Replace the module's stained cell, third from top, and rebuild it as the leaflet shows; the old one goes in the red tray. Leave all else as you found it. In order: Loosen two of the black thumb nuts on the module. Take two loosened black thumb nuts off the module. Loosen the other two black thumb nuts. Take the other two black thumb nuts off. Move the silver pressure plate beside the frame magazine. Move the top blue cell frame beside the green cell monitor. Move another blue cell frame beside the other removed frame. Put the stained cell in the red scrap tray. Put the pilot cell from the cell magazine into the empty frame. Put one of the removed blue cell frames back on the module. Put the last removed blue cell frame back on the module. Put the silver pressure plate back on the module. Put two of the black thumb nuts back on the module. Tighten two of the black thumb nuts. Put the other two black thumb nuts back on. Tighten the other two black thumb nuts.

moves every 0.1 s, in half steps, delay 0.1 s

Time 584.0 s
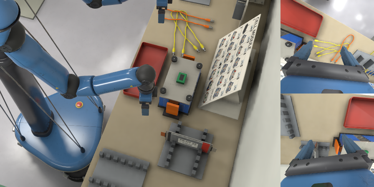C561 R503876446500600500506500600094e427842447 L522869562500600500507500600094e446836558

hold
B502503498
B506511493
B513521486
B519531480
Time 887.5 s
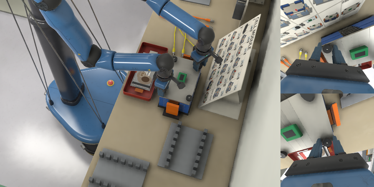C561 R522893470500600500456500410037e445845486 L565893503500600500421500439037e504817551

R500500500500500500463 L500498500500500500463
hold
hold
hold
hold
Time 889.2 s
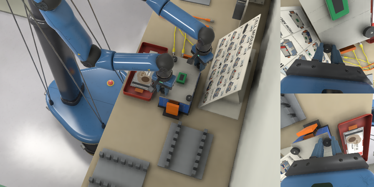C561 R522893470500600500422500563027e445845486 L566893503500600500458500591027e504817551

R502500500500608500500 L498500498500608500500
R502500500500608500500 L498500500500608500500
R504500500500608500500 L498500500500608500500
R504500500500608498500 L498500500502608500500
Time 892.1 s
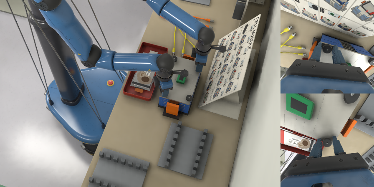C561 R522893470500600500546500411036e445845486 L565893503500600500501500400037e504817552

R498500500500392500500 L498500500500392500500
R500500500500392500500 L500498500500392500500
R500500500500392500500 L498500500500392500500
R500500500500392500500 L500498500500392500500
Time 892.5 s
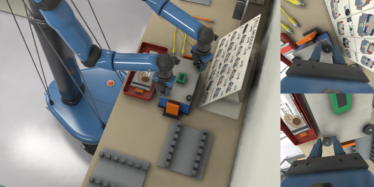C561 R522893470500600500597500474036e445845486 L565893503500600500575500434037e504817551

R500500500500392500500 L500500500500392500500
R500498500500394500500 L500500500500392500500
R500498500500394500500 L500498500500392500500
R500498500500392500500 L500498500500394500500
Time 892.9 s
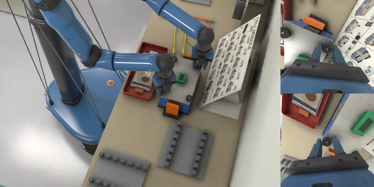C561 R522893470500600500585500553036e445845486 L565893503500600500599500511037e504817551

R498500500500392500500 L498500500500394500500
R498500500500392500500 L498500500500392500500
R500500500500392500500 L500498500500392500500
R500500500500392500500 L500498500500392500500
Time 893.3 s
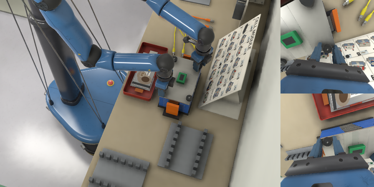C561 R522893470500600500517500598036e445845486 L565893503500600500559500580037e504816551

R500500502500392500500 L500500502500392500500
R500498502500394500500 L500500502500392498500
R500498500500392500500 L500498500498392498500
R498500500500392500500 L498498500498394500500
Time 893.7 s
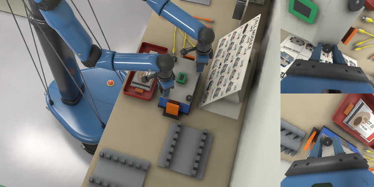C561 R523893470500600500439500580036e445845486 L566893503501600500481500598037e504817551

R498500500500392500500 L498500500500392500500
R500500500500392498500 L500500500500392500500
R500498500500394498500 L500498500500394500500
R500498500498394500500 L500498500500392500500
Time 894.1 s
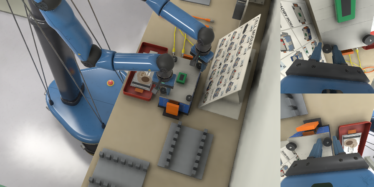C561 R522893470500600500400500509036e445845486 L565893503500600500415500552037e504817551

R500500500498392500500 L500500500500392500500
R500500500500392500500 L500500500500392498500
R498500500500392500500 L500498500500392498500
R498498500500400500500 L498500500500400500500
